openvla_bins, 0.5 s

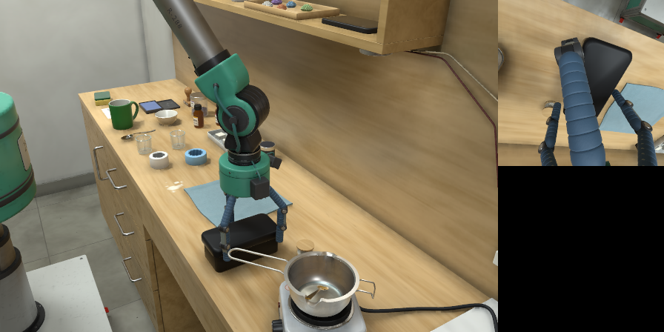R -7 161 953, 1 89 46, -100 0 3, 128. Camera 630, -1 -89 -46

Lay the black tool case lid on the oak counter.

128 128 128 128 128 128 213
